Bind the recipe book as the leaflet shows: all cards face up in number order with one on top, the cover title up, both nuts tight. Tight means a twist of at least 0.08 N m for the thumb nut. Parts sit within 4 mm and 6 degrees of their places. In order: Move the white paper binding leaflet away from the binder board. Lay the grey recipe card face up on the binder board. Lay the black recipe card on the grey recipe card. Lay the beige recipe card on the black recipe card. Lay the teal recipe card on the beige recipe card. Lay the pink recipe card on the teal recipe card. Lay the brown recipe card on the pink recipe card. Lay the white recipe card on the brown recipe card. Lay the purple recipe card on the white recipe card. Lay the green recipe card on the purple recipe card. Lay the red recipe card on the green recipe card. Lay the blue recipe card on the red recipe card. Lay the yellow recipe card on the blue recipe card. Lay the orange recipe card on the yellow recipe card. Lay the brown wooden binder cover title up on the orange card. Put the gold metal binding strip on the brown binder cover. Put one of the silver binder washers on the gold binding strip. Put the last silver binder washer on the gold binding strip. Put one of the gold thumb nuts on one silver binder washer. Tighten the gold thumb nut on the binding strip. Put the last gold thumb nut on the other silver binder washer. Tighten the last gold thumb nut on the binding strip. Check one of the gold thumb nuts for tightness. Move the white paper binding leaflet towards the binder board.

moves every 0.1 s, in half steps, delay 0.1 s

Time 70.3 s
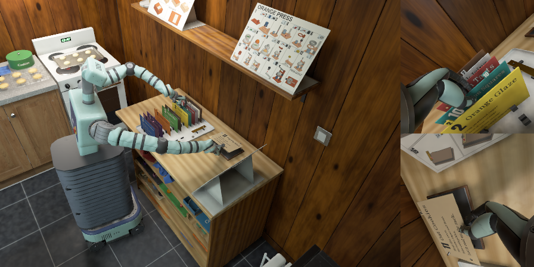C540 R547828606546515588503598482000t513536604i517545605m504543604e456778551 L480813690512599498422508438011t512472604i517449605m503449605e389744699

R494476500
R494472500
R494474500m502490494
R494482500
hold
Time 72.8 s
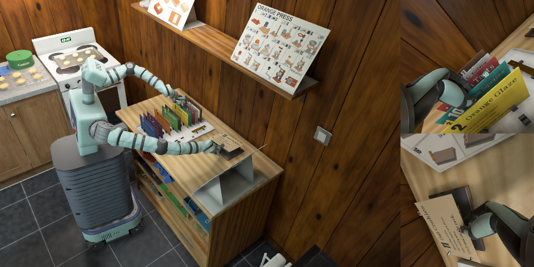C540 R547828606546513588507598482000t513535604i518544605m504544605e456779549 L480813690512599498422508438011t512472604i517449605m503449605e389744699

R494520500503500499500
R494518498t501520490i499487494m500493496 Lt500498500i500502500m500502500
R492508499t500507498i499496499m500497499 Lt500496500i500504500m500504500
Rt500499500i499501500m500501500 Lt500496500m500504500
Rt499499500i497502500m500502500 Lt500496500i500505500m500504500
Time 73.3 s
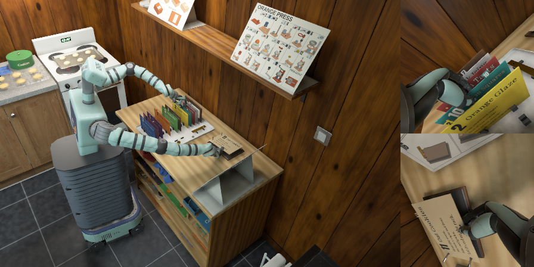C540 R547834606545512588507598483000t514534604i521544605m504544605e455783554 L480813690512599498422508438006t513470604i517451605m503451605e389744699

Rt500499500i499502500m500502500 Lt500496500i500505500m500505500
Rt500499500i499502500m500503500 Lt500496500i500505500
Rt500498499i499502499m500503500 Lt500498500
Ri499502499 Lt501490496i500506497m500502498
Lt503479490i499513493m501505496
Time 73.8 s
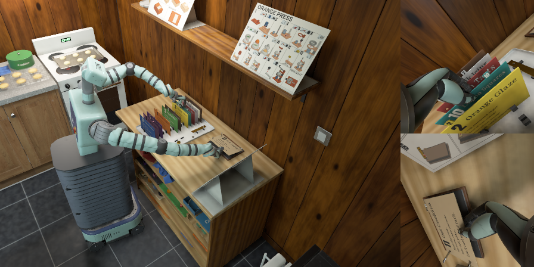C540 R547834606546512588507598483003t513532604i518548605m504548605e455783554 L480813690512599498422508438000t513467605i517456606m503455606e389744699

Ri500501500 Lt504472485i499517490m501508495
R492494497 Lt504474486
R488494487 L497490501i500518491m500509496
R482494479 L496480501
R480490478502500501500 L496460499e500480494
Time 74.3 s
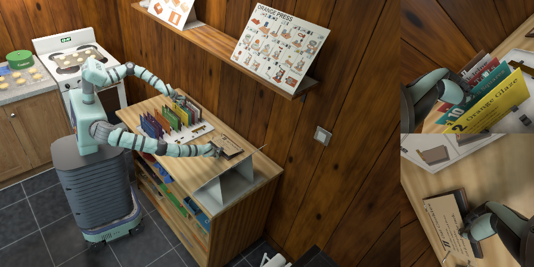C540 R546834604546512588507598483006t513531603i518550605m504548605e455783551 L480812690512599498422508438000t513464604i517456605m504455605e389744699

R483484481t500496500i500503500m500505500 L496442499
R485466482t500494501i500505500m500506500 L496420501
R481446482501498498500m499505500 L497400501
R472424488502494494500i500503501 L497386501
R463412495504488489500t500498501 L496380499498498499500
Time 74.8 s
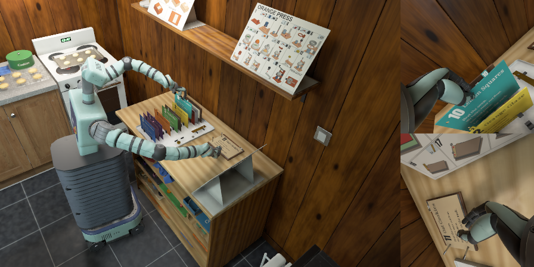C540 R542826599545510588508598484015t513526604i518554605m504554605e455777536 L480792690512599498422508439000t513464603i517456605m503456605e386734699

R447408511507478481500m500501500 L495390492492496499500
R434410525510470472500e482472444 L495406485485496499500e493468483
R422418538513462464500 L494432476475492499500
R413424547515456459500 L491454465465488498500
R410428550517452459500 L490474458456486497500
